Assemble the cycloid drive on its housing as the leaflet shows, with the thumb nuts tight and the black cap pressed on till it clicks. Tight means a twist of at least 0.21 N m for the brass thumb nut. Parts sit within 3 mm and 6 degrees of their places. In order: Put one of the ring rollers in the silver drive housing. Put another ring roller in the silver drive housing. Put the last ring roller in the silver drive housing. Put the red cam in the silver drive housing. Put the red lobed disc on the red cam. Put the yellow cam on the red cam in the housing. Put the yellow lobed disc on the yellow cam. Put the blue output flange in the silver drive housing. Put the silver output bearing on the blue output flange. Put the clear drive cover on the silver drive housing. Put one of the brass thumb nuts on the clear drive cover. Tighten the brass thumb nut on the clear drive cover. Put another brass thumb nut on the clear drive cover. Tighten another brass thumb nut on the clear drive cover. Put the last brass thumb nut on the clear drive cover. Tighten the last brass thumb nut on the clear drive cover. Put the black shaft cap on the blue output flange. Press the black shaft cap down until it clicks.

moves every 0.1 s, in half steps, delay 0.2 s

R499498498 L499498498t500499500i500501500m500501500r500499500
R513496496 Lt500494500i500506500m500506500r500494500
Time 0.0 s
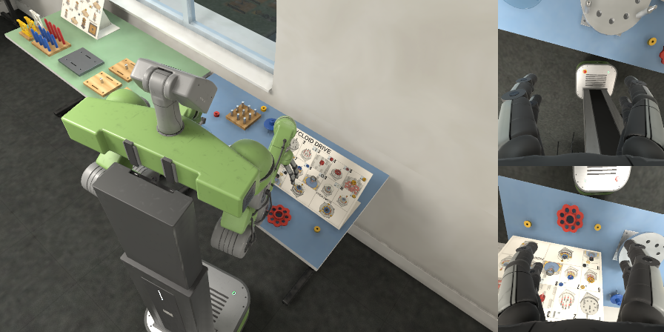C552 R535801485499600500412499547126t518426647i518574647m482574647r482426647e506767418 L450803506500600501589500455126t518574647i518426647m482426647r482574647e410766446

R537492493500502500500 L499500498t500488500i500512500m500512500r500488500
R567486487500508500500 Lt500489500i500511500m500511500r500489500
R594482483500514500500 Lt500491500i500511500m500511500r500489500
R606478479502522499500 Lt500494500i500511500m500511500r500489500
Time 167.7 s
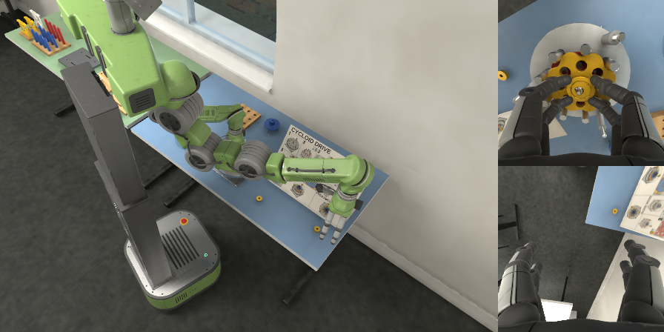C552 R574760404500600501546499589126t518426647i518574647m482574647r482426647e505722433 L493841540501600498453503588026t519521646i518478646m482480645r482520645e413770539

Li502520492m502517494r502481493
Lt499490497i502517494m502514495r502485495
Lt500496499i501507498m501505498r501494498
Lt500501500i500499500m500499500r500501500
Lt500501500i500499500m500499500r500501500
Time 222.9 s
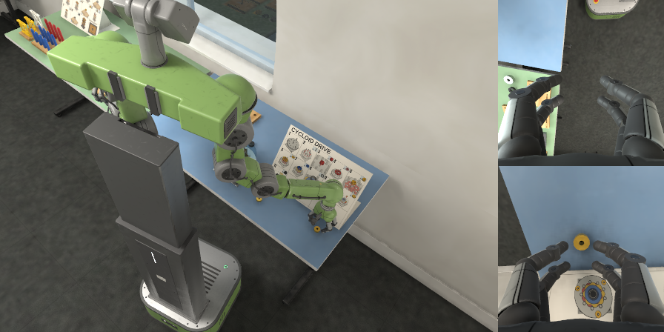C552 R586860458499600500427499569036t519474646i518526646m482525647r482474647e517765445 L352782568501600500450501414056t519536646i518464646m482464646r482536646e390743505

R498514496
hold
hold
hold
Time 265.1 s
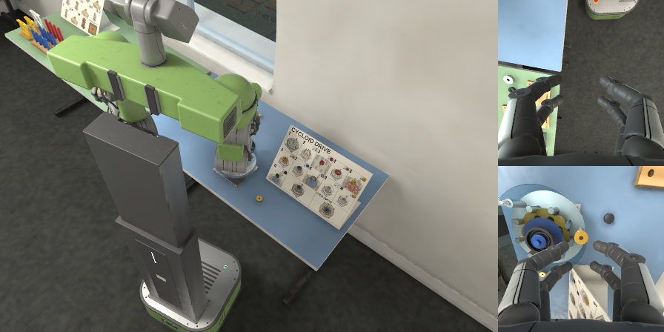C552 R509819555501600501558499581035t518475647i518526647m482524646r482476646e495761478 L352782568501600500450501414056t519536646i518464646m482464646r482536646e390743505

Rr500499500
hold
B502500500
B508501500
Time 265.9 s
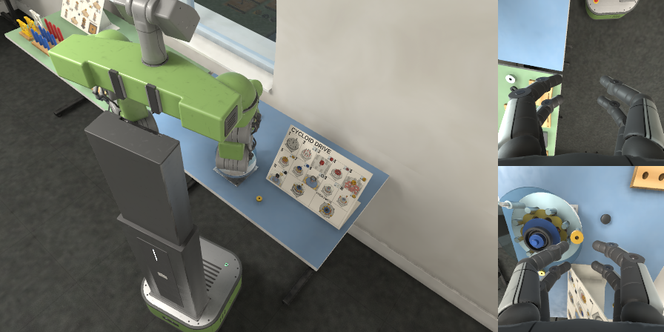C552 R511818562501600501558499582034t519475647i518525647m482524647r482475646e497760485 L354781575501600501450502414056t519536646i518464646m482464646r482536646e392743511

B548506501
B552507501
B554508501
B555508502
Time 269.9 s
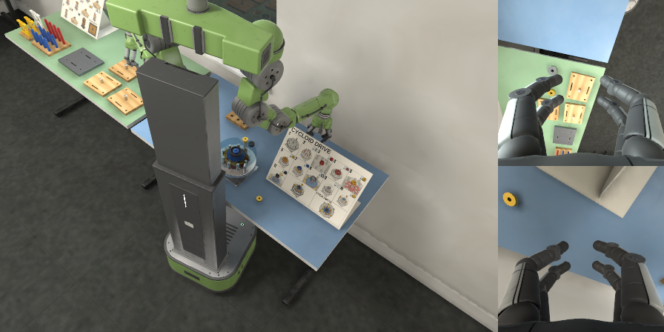C552 R595835561498600501400498510036t519474647i518526647m482526647r482474646e531763518 L374782633501600500451501413056t519536646i518464646m482464646r482536646e412743570

R585522423499420498500
R581528423499428498500
R576536427499438498500
R563552440499458498500
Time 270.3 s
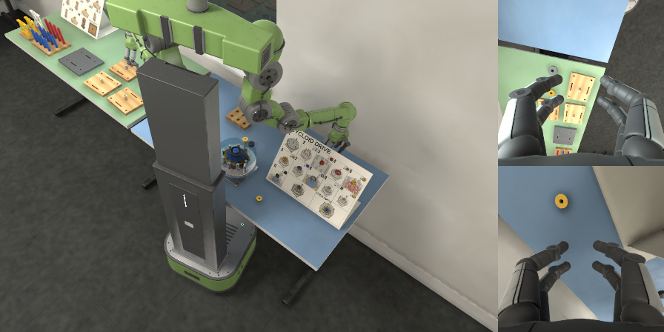C552 R614841542498600500413498450036t519474647i518526647m482526647r482474646e544759518 L374782633501600500451501413056t519536646i518464646m482464646r482536646e412743570

R546562457499476498500
R524560476
R507544490
R498524496
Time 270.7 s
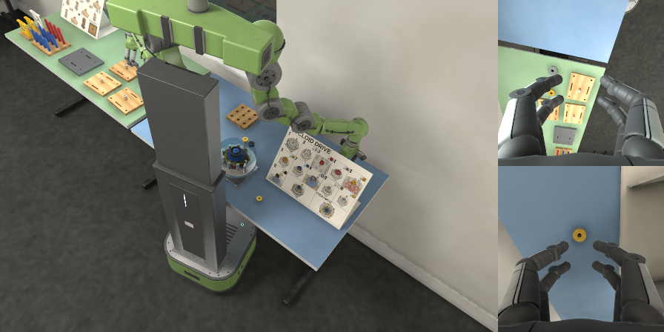C552 R622852534498600499423498437036t519474647i518526647m482526647r482474646e556757517 L374781632501600501451501413056t519536646i518464646m482464646r482536646e412743570

hold
R498498501501500497500
hold
hold
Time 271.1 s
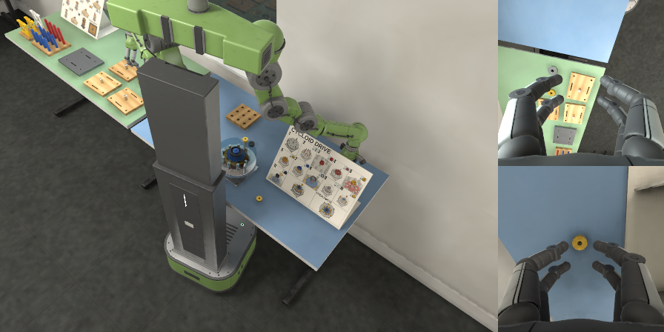C552 R622855533499600499422499437036t519474647i518526647m482526647r482474646e557758517 L374781632501600500451501413056t519536646i518464646m482464646r482536646e413743570

hold
hold
R498502501
R498504501
R498504501
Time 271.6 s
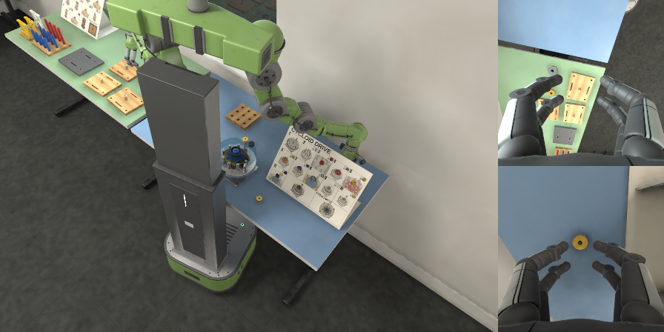C552 R622856534499600500423499437036t519474647i518526647m482526647r482474646e557758517 L374781633501600500451501413056t519536646i518464646m482464646r482536646e413743570

hold
hold
R497508504
R495518504
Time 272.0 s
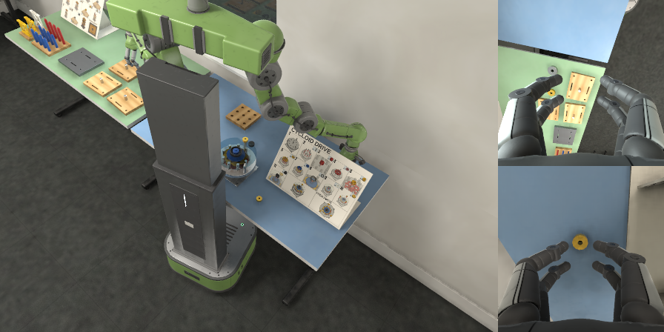C552 R622856534499600500423499437036t519474647i518526647m482526647r482474646e557758517 L374781632501600500451501413056t519536646i518464646m482464646r482536646e413743570

R495524503
R498524501
R499520498
R499512498
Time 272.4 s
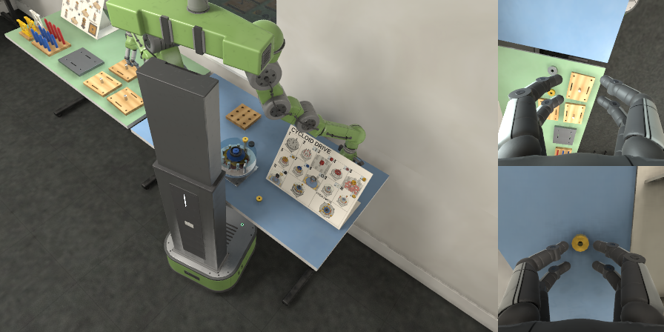C552 R621861535499600500422499437036t519474647i518526647m482526647r482474646e560758518 L374782633501600500451501413056t519536646i518464646m482464646r482536646e413743570

hold
hold
hold
hold
hold
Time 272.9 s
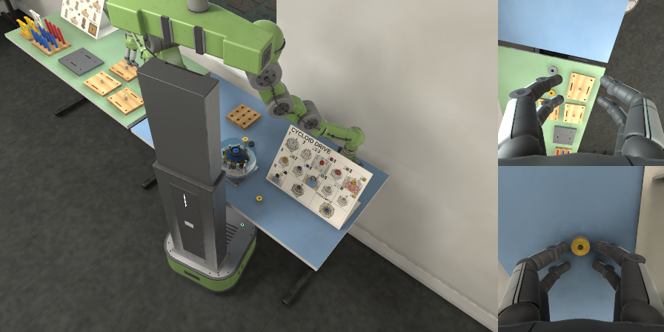C552 R621863535499600500423499437036t519474647i518526647m482526647r482474646e561757519 L374781632501600500451501413056t519536646i518464646m482464646r482536646e413743570

Rt500506500i500494500m500494500r500505500
Rt500511500i500489500m500489500r500511500
Rt500504499i500494499m500494499r500506499
Rt500511496i500483494m500483494r500517494
Rt500520491i500471486m500474487r500526487
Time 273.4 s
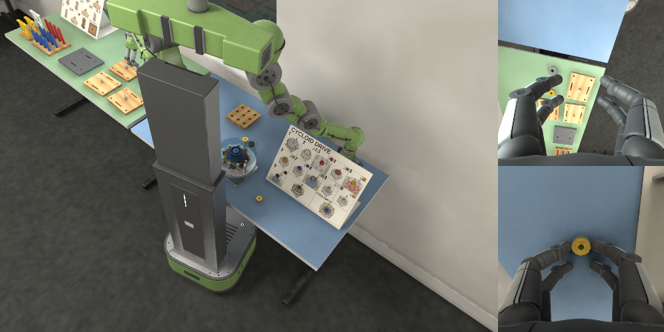C552 R621863535499600500422499437025t519480647i518521647m482518646r482482646e561757519 L374781632501600500451501413056t519536646i518464646m482464646r482536646e413743570

Rt500525488i500465481m500470483r500530483
Ri500467482m500481489r500520489
Rt500525489i500466483m500480490r500520490
Rm500481490r500519490
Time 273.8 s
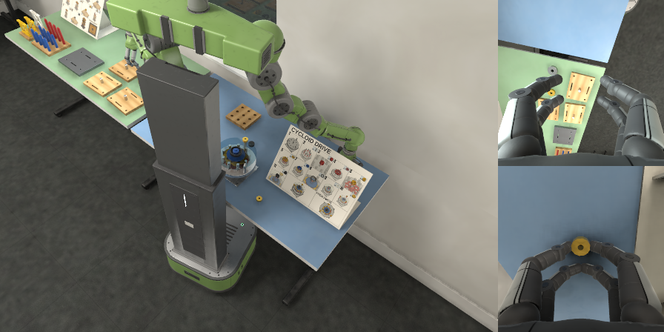C552 R621863535499600500422499437020t519482646i518518645m482505640r482495640e561757519 L374781632501600500451501413056t519536646i518464646m482464646r482536646e413743570

R499498498t500524489
Rt500522490i500467484m500482490r500518490
Rt500521490i500468485m500484491r500516491
Rt500520491i500469486m500485492r500515492
R499494498i500470487m500486493r500514493
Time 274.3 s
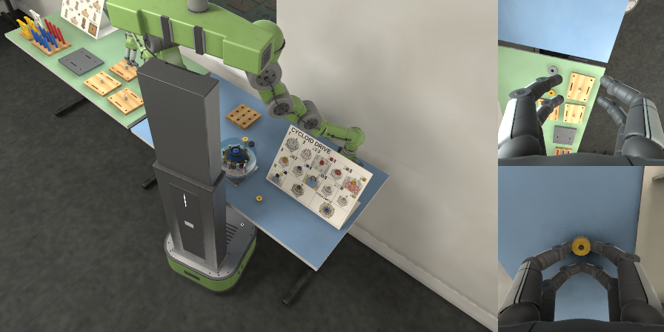C552 R621863535499600500423499437020t519483646i518519646m482505641r482495641e561757519 L374781632501600500451501413056t519536646i518464646m482464646r482536646e413743570

R499484498t499519492i500471487
R489472505500498500500r500513493
R469460519500494500500t500518492m500487493
R446452536500486500500i500472488m500487494r500512494
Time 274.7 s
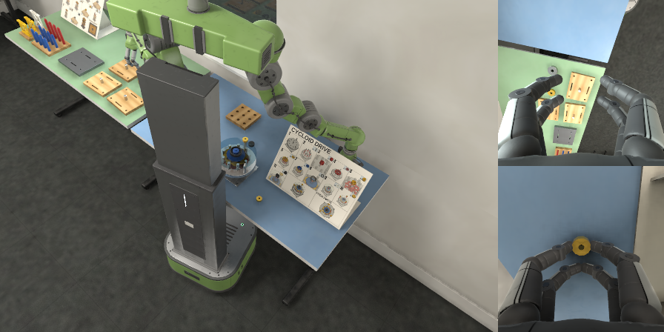C552 R621860535499600500423499436020t518483646i518519646m482506642r482495642e558758518 L374781632501600500451501413056t519536646i518464646m482464646r482536646e413743570

R424450551500474500500
R411456561500460500500
R410464566501446502500t500518493i500473488m500488494
R411468570499436503500t499517493
